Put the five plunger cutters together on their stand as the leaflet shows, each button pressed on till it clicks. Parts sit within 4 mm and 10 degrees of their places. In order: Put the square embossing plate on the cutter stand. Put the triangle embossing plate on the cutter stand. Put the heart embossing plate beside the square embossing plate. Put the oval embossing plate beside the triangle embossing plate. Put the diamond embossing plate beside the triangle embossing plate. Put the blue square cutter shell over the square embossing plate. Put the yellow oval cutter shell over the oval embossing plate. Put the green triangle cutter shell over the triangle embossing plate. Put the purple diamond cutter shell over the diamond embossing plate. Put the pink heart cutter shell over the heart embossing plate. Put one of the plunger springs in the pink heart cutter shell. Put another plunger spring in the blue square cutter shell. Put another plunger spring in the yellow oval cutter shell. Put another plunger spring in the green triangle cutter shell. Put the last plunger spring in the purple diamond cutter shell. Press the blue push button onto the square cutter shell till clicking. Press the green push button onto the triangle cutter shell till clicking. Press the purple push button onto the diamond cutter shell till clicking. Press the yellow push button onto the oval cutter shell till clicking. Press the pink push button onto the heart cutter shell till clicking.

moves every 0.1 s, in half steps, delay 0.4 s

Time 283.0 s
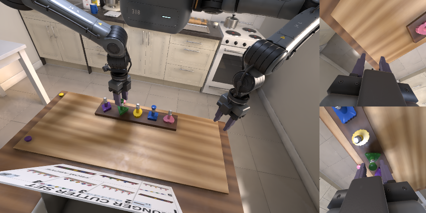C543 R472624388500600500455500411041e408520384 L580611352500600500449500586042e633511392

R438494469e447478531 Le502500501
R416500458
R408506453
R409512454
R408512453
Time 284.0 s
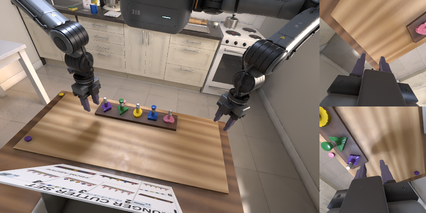C543 R438622370500600500455500411041e383513400 L580611352500600500449500586042e633511392

R409520454e486518517
R411522454e493508504
R411522454e499508496
R413524453
R418528458
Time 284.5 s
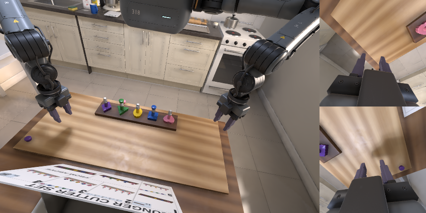C543 R415626358500600500455500411041e377516407 L580611352500600500449500586042e633511392

R428528461
R448524474
R470518484
R487514491
R495508497
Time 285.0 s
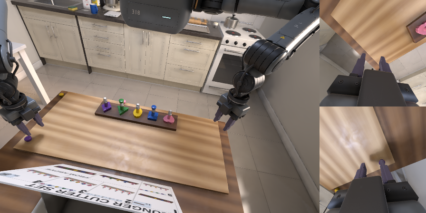C543 R389634345500600500455500411041e379522405 L580611352500600500449500586042e633511392

R498504499
hold
hold
hold
R500514500
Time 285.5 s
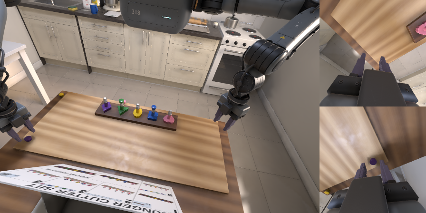C543 R385637342500600500455500411041e381524403 L580611352500600500449500586042e633511392

R500528500
R500530500
R498522499500500500471
R500514500
R500508500
R500504500
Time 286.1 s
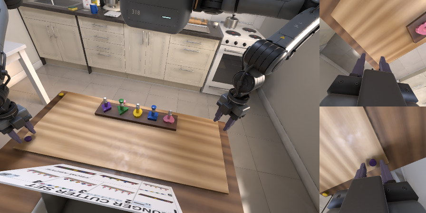C543 R385641342500600500455500411041e382526402 L580611352500600500449500586042e633511392

R500502500
hold
hold
hold
hold
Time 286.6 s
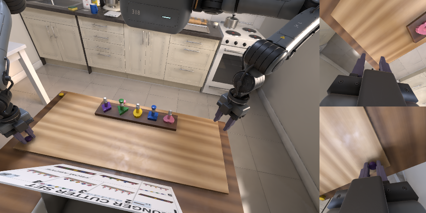C543 R384644342500600500455500411022e383529402 L580611352500600500449500586042e633511392

R502488501
R508474506
R527464519
R548460536
R566462547
R574464553
R577466554
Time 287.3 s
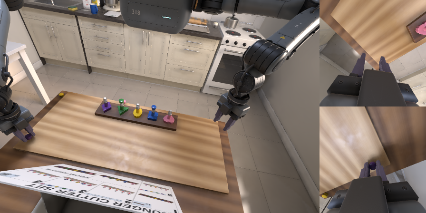C543 R387639344500600500455500411021e380525404 L580611352500600500449500586042e633511392

R578468556
R578470556e494482506
R578472558
R580472557
R578476558
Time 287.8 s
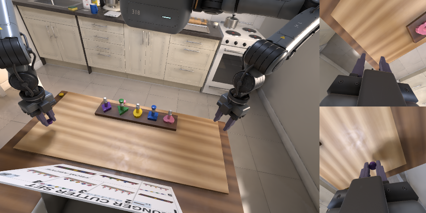C543 R408629359500600499455499411021e374520411 L580611352500600500449500586042e633511392

R579478555
R580478557
R580480557e529494466
R578484556e536492460
R567490549
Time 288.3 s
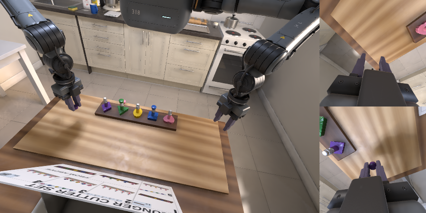C543 R430622375500600499455499411021e375517409 L580611352500600500449500586042e633511392

R554496540
R537500526
R521504515
R510506505
R503506503
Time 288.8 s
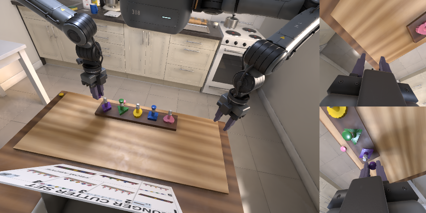C543 R449618389500600500455500411021e384517399 L580611352500600500449500586042e633512392

hold
R500502500
hold
hold
R499508498
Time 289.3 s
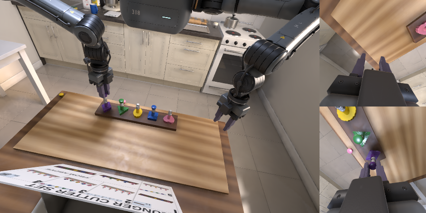C543 R452619392500600500455500411021e386519397 L580611352500600500449500586042e633512392

R499518498
R500520500
R500518500
R499516498
R500518500
hold
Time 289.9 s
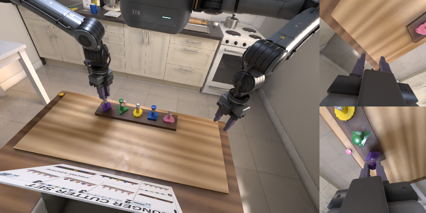C543 R452622391500600500455500411021e386520397 L580611352500600500449500586042e633512392

hold
R501500502
R501492502
R500488500
R499488498
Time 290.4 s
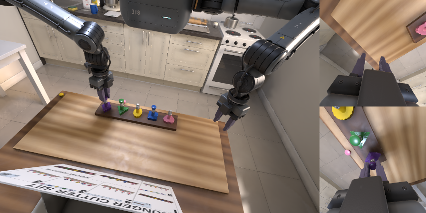C543 R452624391500600500455500411021e386522397 L580611352500600500449500586042e633512392

R500492500
hold
hold
hold
R500506500
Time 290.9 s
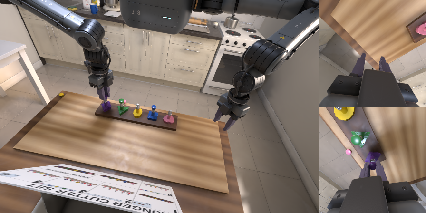C543 R452622391500600500455500411021e386521397 L580611352500600500449500586042e633512392

R500512500
R500512500
R500508500500500500520
hold
hold
hold
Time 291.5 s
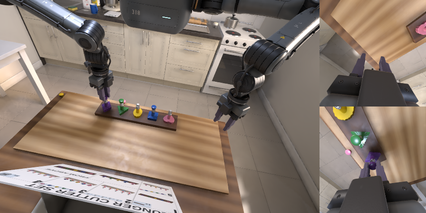C543 R452623391500600500455500411021e386522397 L580611352500600500449500586042e633512392

hold
hold
hold
hold
R496488501
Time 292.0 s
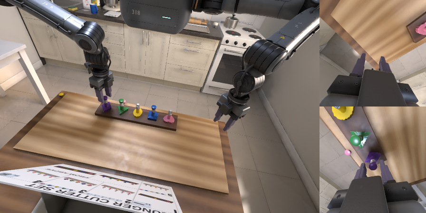C543 R452624391500600500455500411041e386522397 L580611352500600500449500586042e633512392

R490476503500498500500
R468476512500496500500e473476527
R444484521500494500500e447478547
R423496528500492500500
R412508533500490500500
R410516535500490500500
R410520534500490500500
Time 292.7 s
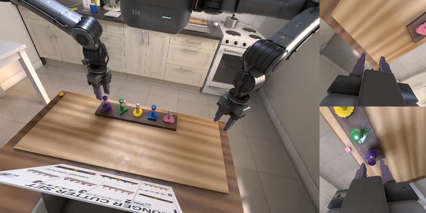C543 R449620392500600500456500410041e383519400 L580611352500600500449500586042e633511392

R410522534500492500500
R410526534501492502500
R412528533501490502500
R414530532500490500500e481516610
R412534533500490500500e490516603
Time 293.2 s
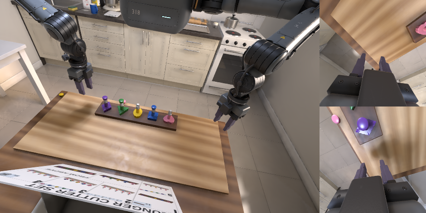C543 R422623402501600500465500406041e362520433 L580611352500600500449500586042e633511392

R414536532498490501500
R423536528498492501500
R434536524501492502500
R455528516
R475520508500498500500
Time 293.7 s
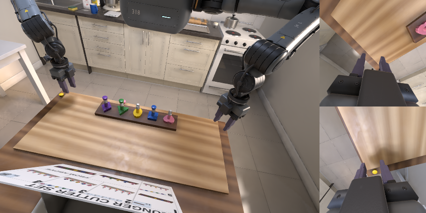C543 R400631410500600500473501404041e357523457 L580611352500600500449500586042e633511392

R489514503500498500500
R496508501
R500504500
hold
hold
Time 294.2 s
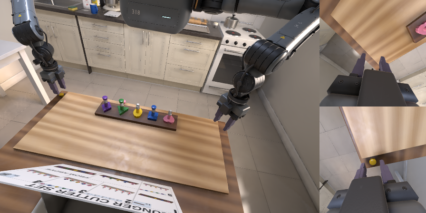C543 R384639416500600500478500402041e357523467 L580611352500600500449500586042e633511392

R500514500
R498528501
R498528501
R500522500498500501471
R500516500
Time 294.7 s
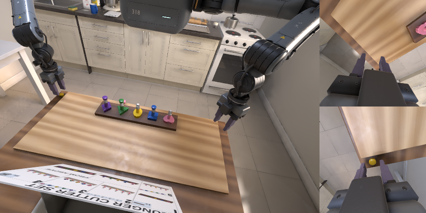C543 R384641416500600500479500402041e357524466 L580611352500600500449500586042e633511392

R500510500
hold
hold
hold
hold
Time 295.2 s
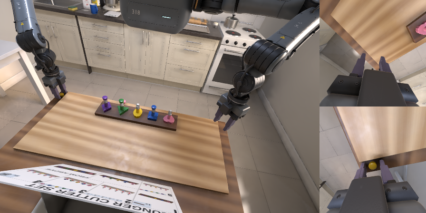C543 R384647416500600500479500402029e357525463 L580611352500600500449500586042e633511392

hold
R502482499
R510464497
R533452490
R561446481
R580448476
R590454473
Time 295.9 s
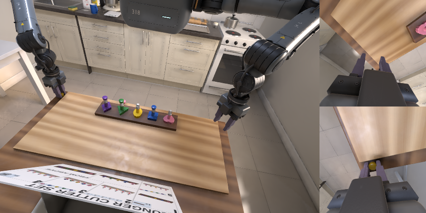C543 R384646416500600499479499402022e357525464 L580611352500600500449500586042e633511392

R594462474
R596466473
R598468470
R598470470e532502379
R600474472e545500373
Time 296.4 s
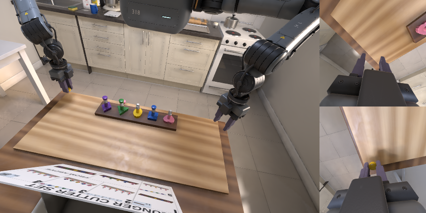C543 R404631410499600499479499402022e358525452 L580611352500600500449500586042e633511392

R600476472e555500377
R600478472e567488377
R600480470e584472378
R600482470e596464388
R601482469e598470403
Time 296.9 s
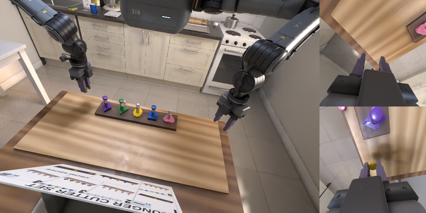C543 R429623403499600499479499402022e365526426 L580611352500600500449500586042e633511392

R601484469
R602488471e607470432 Le500498500
R602492471e610472442
R600494470e597490456
R589502475
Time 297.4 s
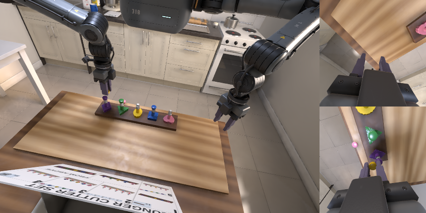C543 R460617394499600500479499402022e396519390 L580611352500600500449500586042e633511392

R573508478
R548514486
R525514492
R510512497
R504508499
